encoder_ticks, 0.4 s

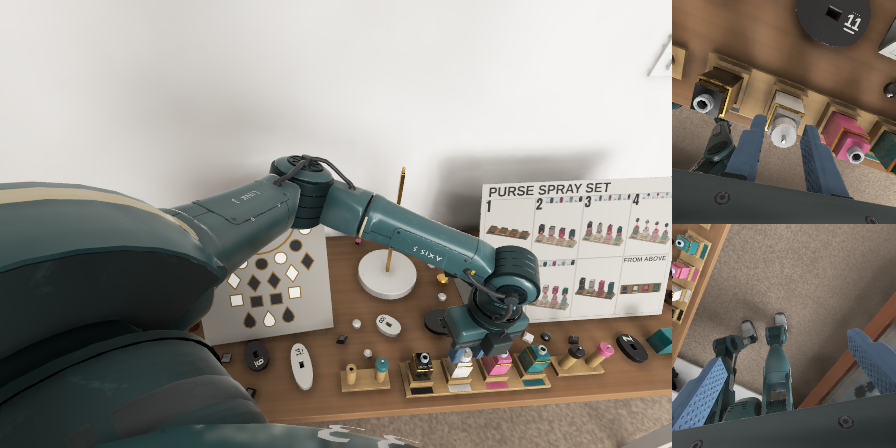R joints -21 137 35 115 -49 77 -137, 373 -242 413, 0 0 -100, 0 -100 0, 110. L joints 69 24 -93 91 -109 80 -56, 438 67 88, -1 1 -100, 81 -59 -1, 32. Torso joints 449. Base. Head 42 42. Camera 91 56 624, 55 50 -67, 67 -74 0
1811,3602,2442,3362,1495,2923,493,110,2836,2317,985,3089,804,2955,1411,32,449,0,0,2048,2526,2526

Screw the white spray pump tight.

1811,3602,2442,3362,1495,2923,493,110,2790,2320,1046,3093,764,2992,1970,32,449,0,0,2048,2525,2526
